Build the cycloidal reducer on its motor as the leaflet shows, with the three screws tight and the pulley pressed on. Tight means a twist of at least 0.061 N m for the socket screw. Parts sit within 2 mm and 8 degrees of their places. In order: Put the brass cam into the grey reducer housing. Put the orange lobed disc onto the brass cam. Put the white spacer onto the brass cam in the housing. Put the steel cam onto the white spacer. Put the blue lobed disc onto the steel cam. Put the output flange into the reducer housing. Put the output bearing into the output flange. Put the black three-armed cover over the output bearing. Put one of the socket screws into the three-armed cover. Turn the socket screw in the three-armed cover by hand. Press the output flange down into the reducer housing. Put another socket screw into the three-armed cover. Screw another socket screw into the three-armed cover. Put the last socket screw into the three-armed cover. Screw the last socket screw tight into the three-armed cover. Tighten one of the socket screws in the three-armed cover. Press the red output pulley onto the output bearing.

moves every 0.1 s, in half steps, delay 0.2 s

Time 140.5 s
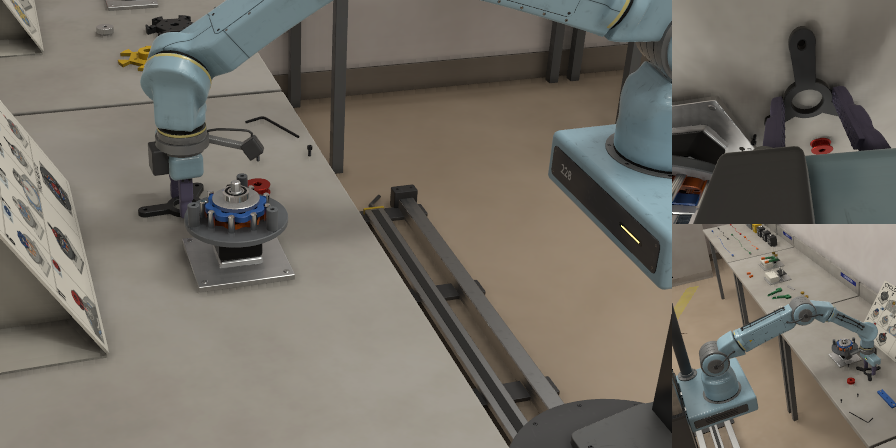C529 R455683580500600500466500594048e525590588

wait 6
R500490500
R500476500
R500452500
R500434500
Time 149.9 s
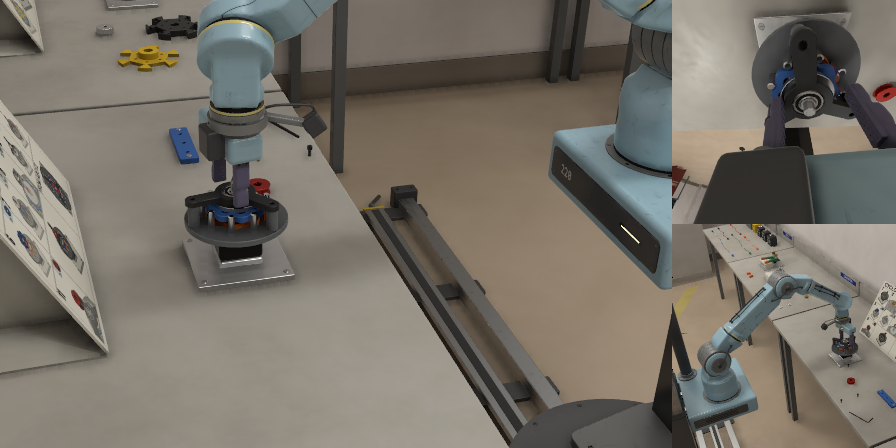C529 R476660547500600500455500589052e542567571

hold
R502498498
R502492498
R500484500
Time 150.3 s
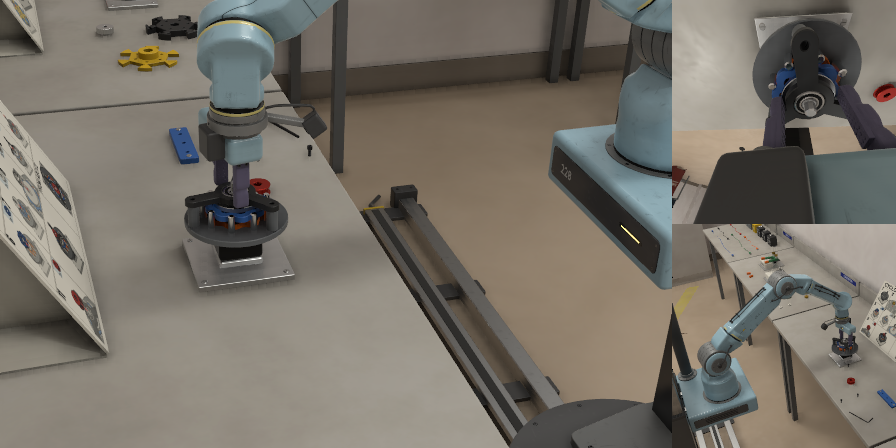C529 R476660547500600500455500589053e542567571

R500468500
R502458500
R502470500
R500492500
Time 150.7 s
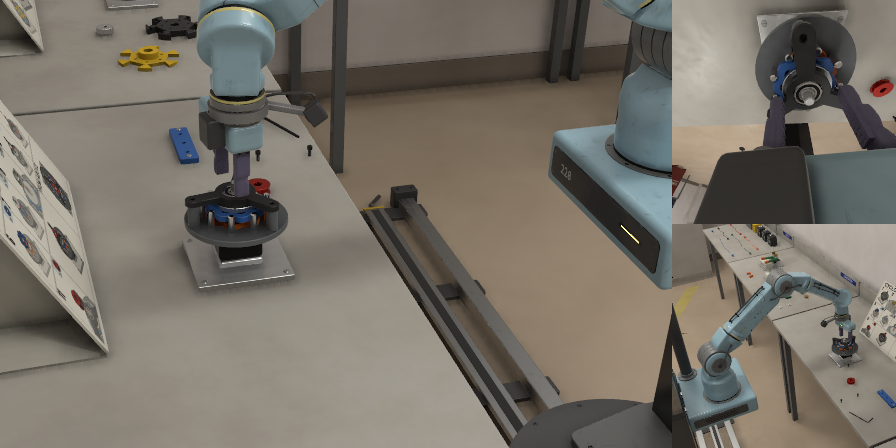C529 R476655547500600500455500589053e543565571

hold
hold
hold
hold
hold
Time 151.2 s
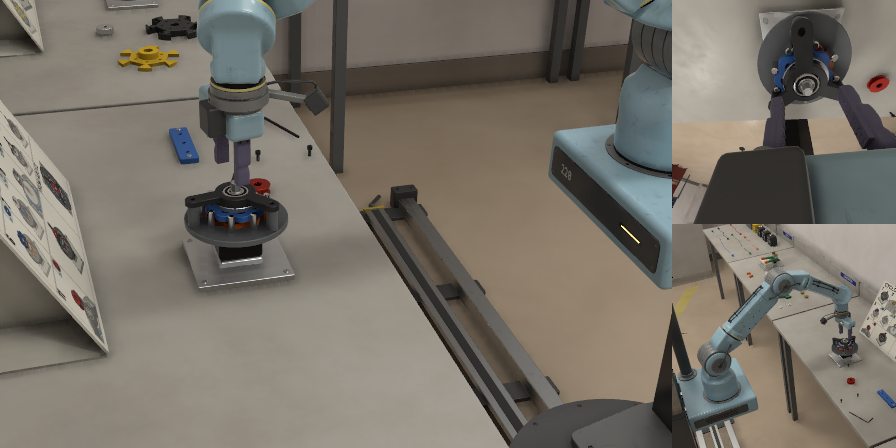C529 R476652547500600500455500589053e544564571

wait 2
R497498512496488502463e501492508
R494496526494474506500
R494496532494470508500
R496498528494470506500
R496498528494470506500
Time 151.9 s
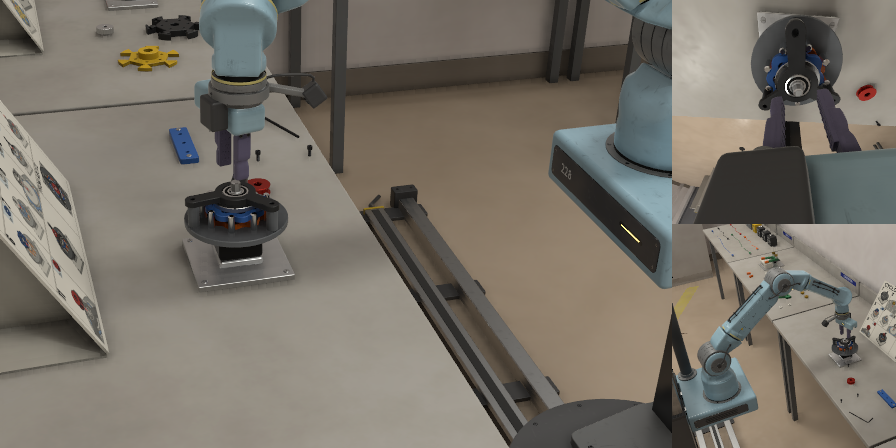C529 R475652551497600496442501581019e544561576

R496498528492470507500
R496498528492470507500
R496500528494470506500
R494498528494470506500
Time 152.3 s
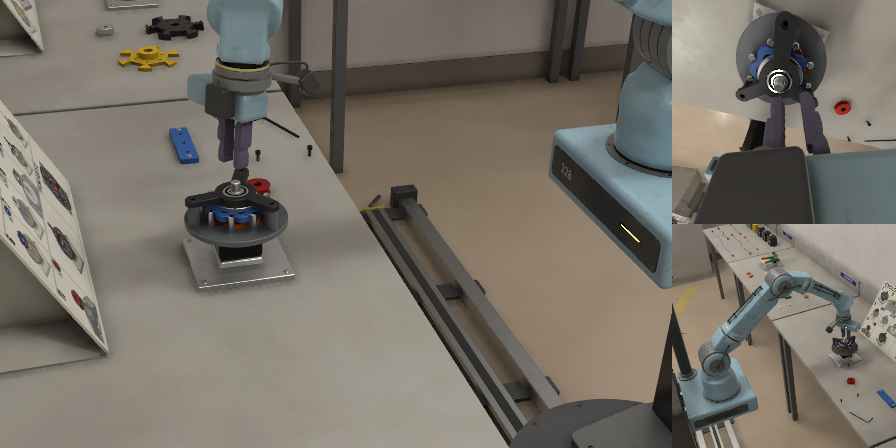C529 R475651557494599490424502565016e544558585

R494496528494470506500
R494496528494470508500
R496498526492470505500
R499506522490470503500
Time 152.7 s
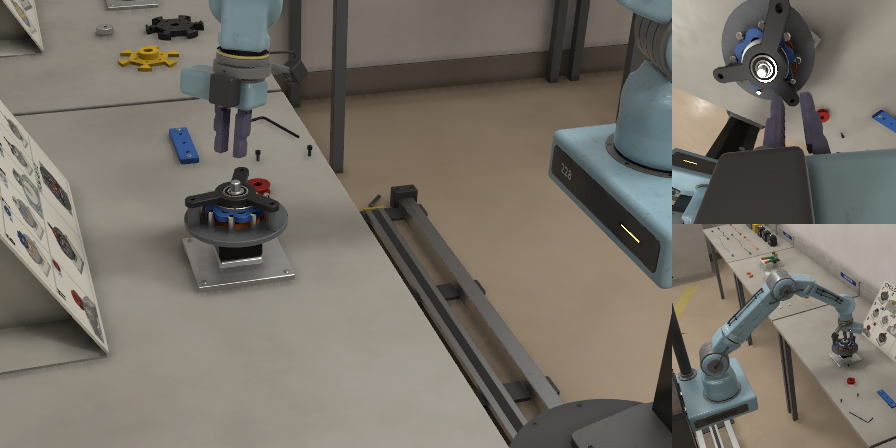C529 R473651563492598484411500546016e543557594

R499512520490470501500
R499514520490470501500
R499512520488470501500
R499512520488470501500
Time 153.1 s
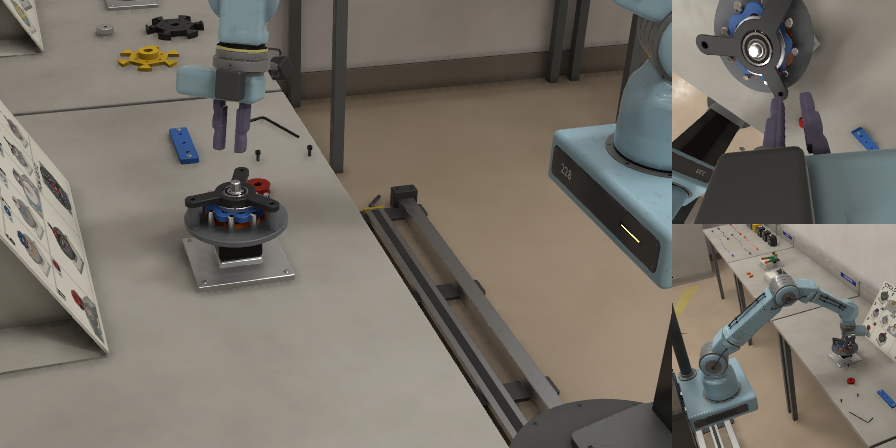C529 R473652567495597476404501527016e541558601

R499512520488470501500
R501514520488470501500
R501514520490470501500
R501514520490470501500
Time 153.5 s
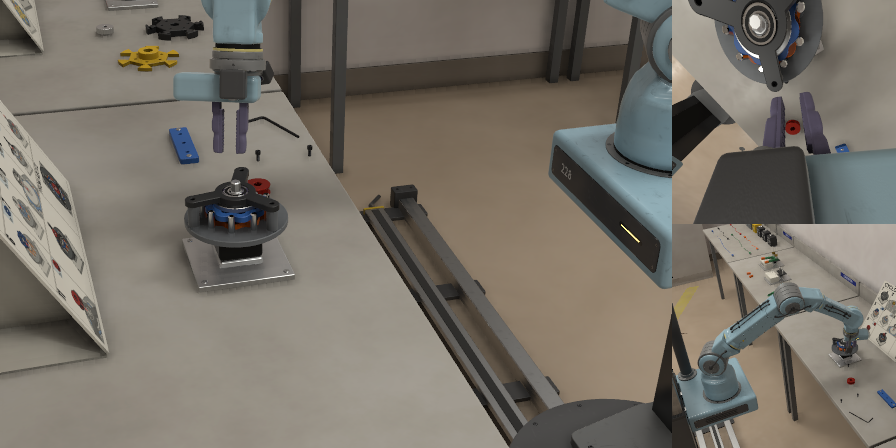C529 R473656572501594466400501500016e537564614

R501518518488470499500
R501534512488474497500
R502550500488478497500
R502560496486478497500
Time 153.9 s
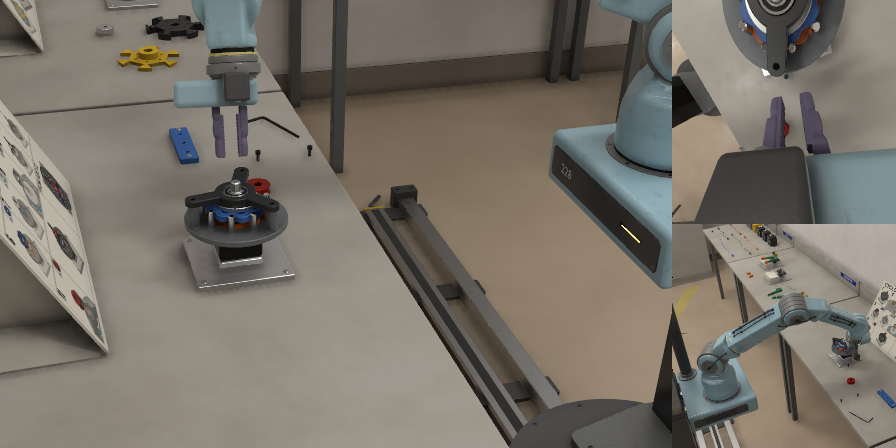C529 R473659576508591460402500481016e535569620

R500558500486478497500
R500544498492486498500
R502532496
R502524494
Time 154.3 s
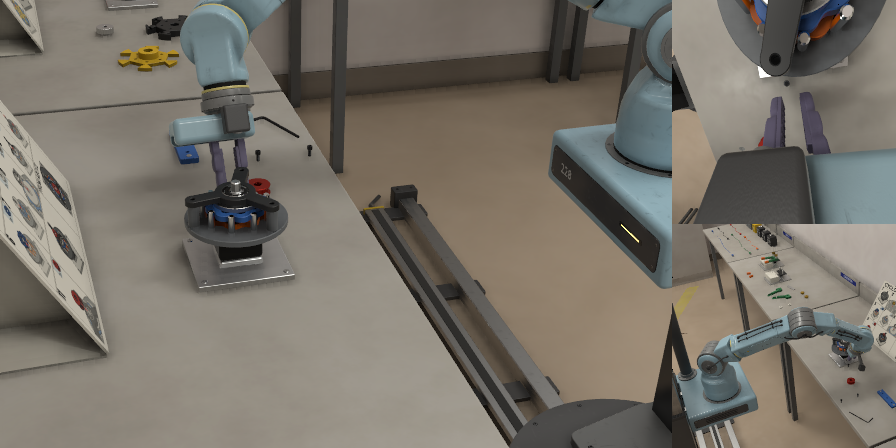C529 R473671575517587453406500465016e529582625

R502522496
R502514496
hold
hold
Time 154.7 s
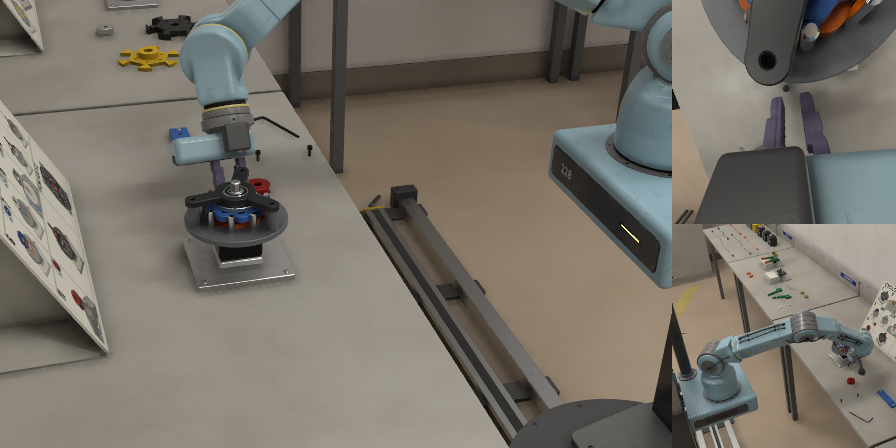C529 R474677574518587453407500464016e527586625

hold
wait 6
R504504498
R506508494
R506508494
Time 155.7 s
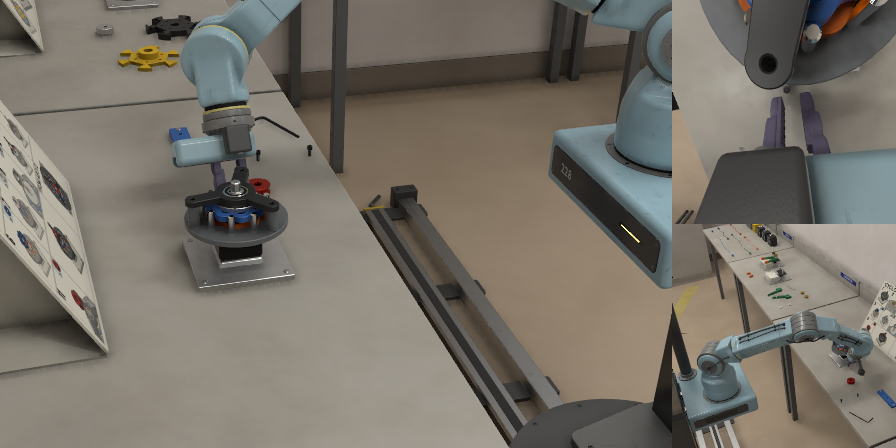C529 R474677574518587453407500464016e527587625

R506508494
R504508494
R502508494
R502508494
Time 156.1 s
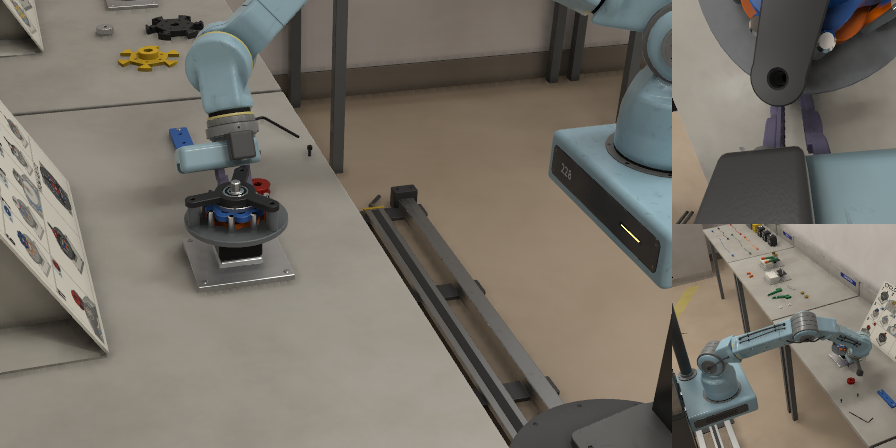C529 R475679573518587453407500464016e527587625

R502508494
R502508494
R500506496
hold
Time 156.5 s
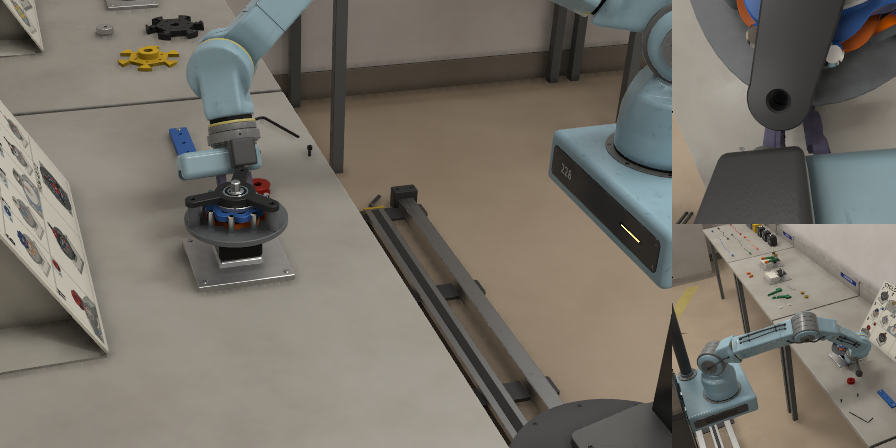C529 R476680571518587453407500464016e526588624

hold
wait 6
R500500500500500500496
R498502500
hold
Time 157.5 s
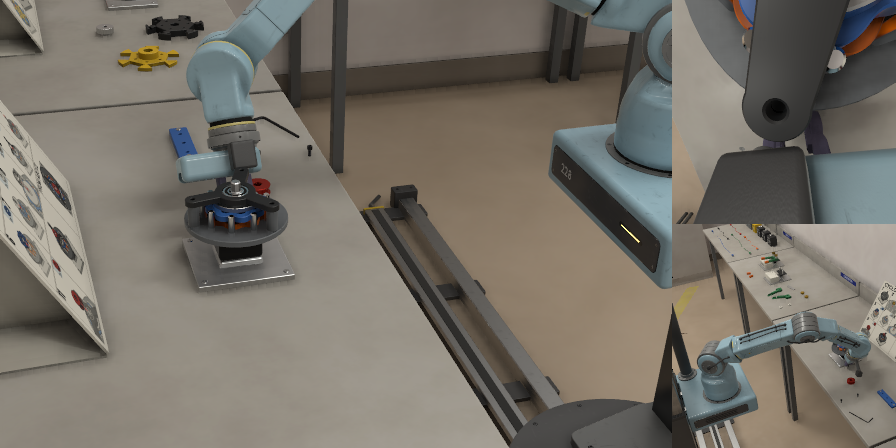C529 R476681571518587453407500464016e526588624

hold
R500500500500500500497
hold
R500500500500500500497
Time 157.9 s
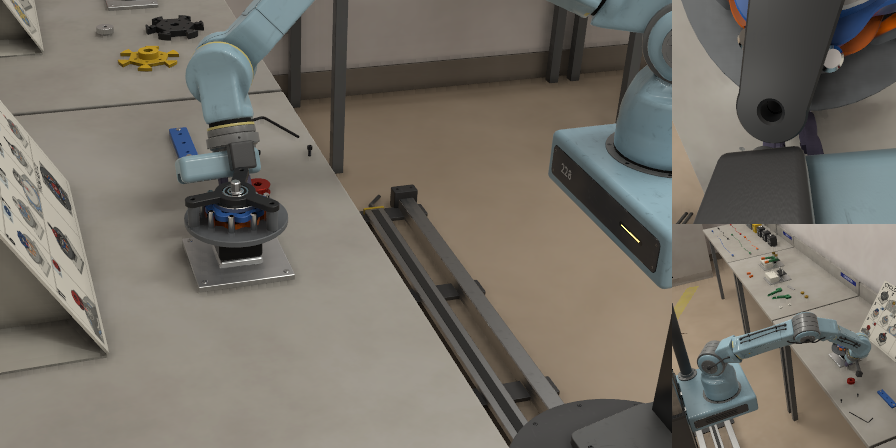C529 R476681571518587453407500464010e526589624

hold
R500500500500500500497
hold
hold
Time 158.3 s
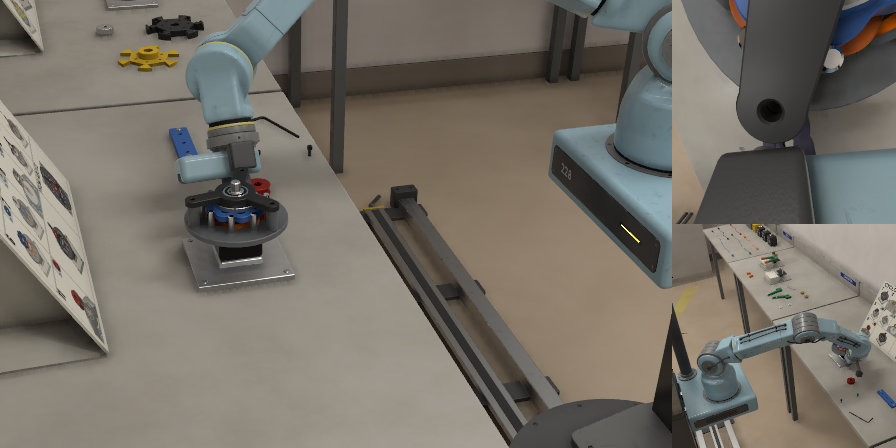C529 R476681571518587453407500464007e526589624

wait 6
R500496500
R500494502
R500494502
R500494502
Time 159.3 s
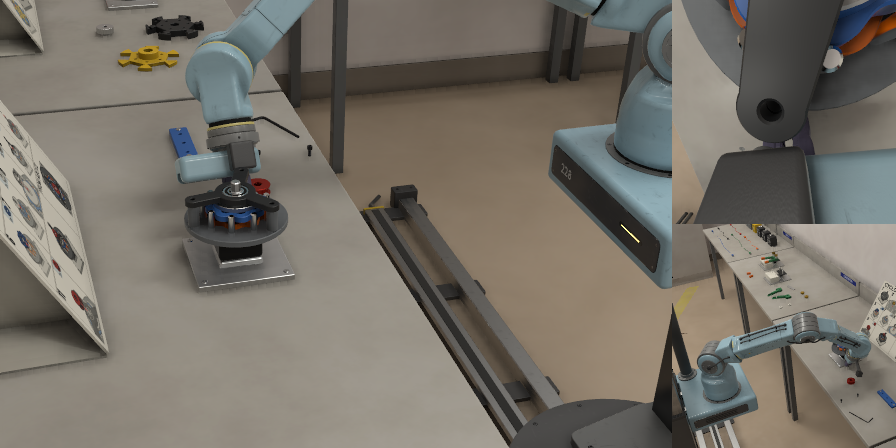C529 R476680571518587453407500464007e526588624

R498484504
R498476508
R498472508
R500468506
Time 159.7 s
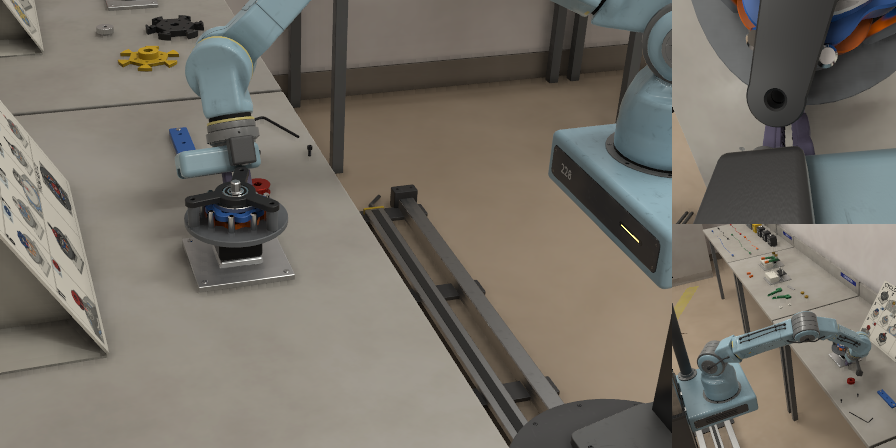C529 R475679572518587453407500464007e527587624

R500452502
R496436500
R494428498
R496430496
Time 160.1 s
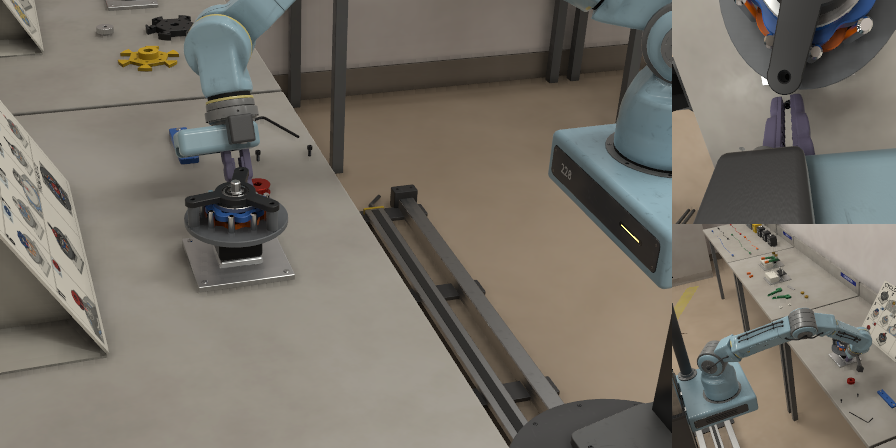C529 R475671573518587453407500464007e529582625

R501444490
R505460484
R505480482
R507494484
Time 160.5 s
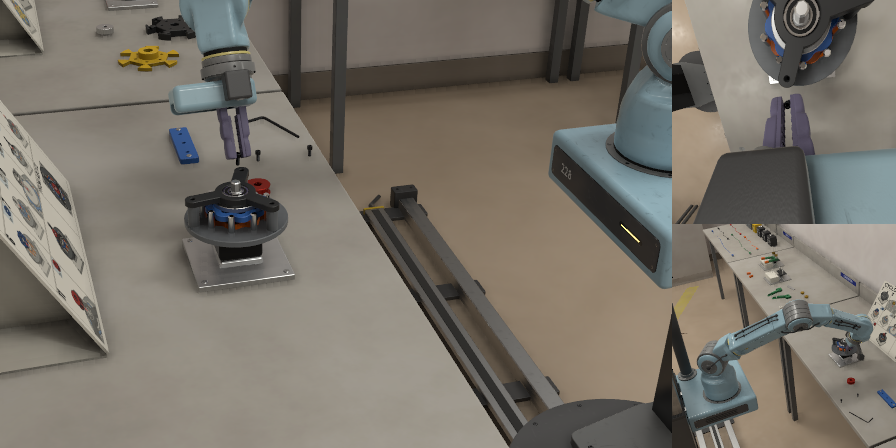C529 R475655572517587453407500464007e533573623

R505500484
R503502484
R503504488
R504506492
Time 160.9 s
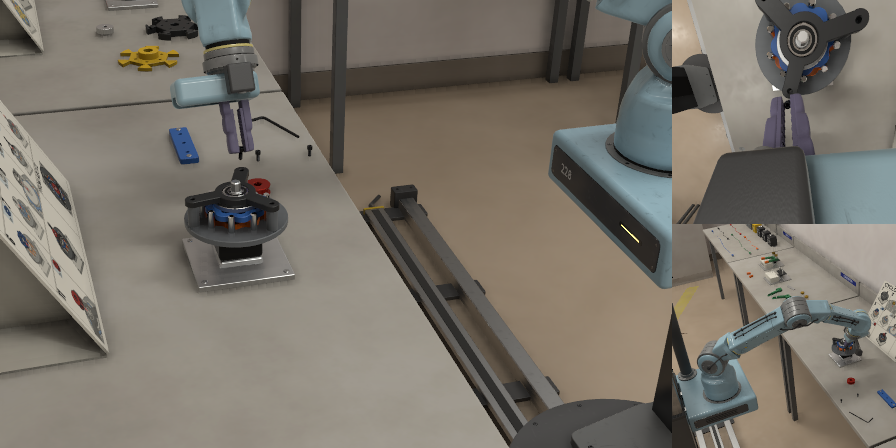C529 R476653568518587453407500464007e533572622

R502504496
hold
hold
hold
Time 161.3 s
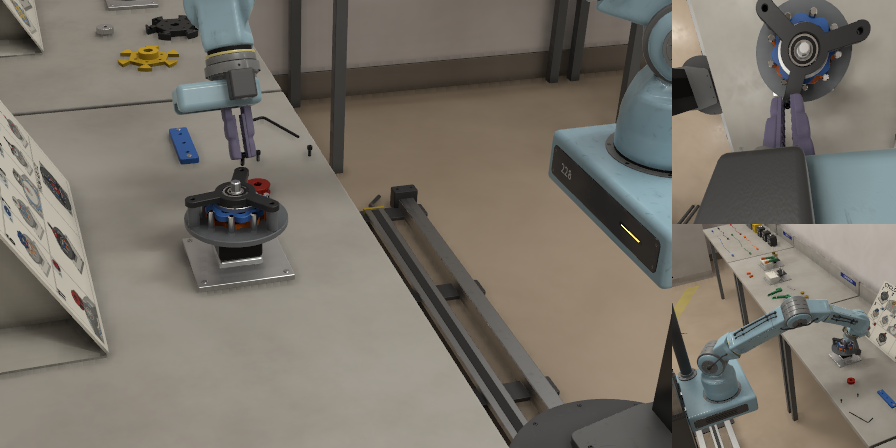C529 R476654566518587453407500464007e533572621

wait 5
R500502500
R500502500500500498500
R498504500500500496500
R498504502502500494500
R500504502
